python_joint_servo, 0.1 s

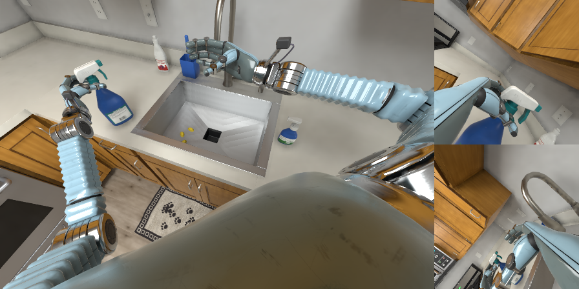R joints 9 78 -20 121 28 7 135, 485 -160 1252, 0 100 0, 100 0 0, 108, tips 16 22 126, 25 155 128, 7 155 128, -11 156 123, -28 154 104. L joints 27 10 5 82 16 -24 72, 720 181 1124, 59 -78 -20, -80 -60 -5, 67, tips 16 -47 128, 25 -131 128, 6 -130 127, -11 -132 122, -28 -133 106. Torso joints 538. Camera 81 -29 1482, 48 -22 -85, -42 -91 0
right.servo_j([0.150, 1.361, -0.356, 2.113, 0.493, 0.117, 2.351])
right.gripper.move(0.108)
right.move_thumb(0.016, 0.022, 0.126)
right.move_index(0.025, 0.155, 0.128)
right.move_middle(0.007, 0.155, 0.128)
right.move_ring(-0.011, 0.156, 0.123)
right.move_little(-0.028, 0.154, 0.104)
left.servo_j([0.478, 0.173, 0.093, 1.426, 0.280, -0.411, 1.260])
left.gripper.move(0.067)
left.move_thumb(0.016, -0.047, 0.128)
left.move_index(0.025, -0.131, 0.128)
left.move_middle(0.006, -0.130, 0.127)
left.move_ring(-0.011, -0.132, 0.122)
left.move_little(-0.028, -0.133, 0.106)
torso.move(0.538)

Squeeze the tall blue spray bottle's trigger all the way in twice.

right.move_index(0.025, 0.156, 0.127)
right.move_middle(0.007, 0.155, 0.127)
right.move_little(-0.028, 0.156, 0.103)
left.gripper.move(0.059)
left.move_thumb(0.016, -0.052, 0.128)
left.move_index(0.025, -0.127, 0.128)
left.move_middle(0.006, -0.125, 0.127)
left.move_ring(-0.011, -0.127, 0.122)
left.move_little(-0.028, -0.128, 0.106)
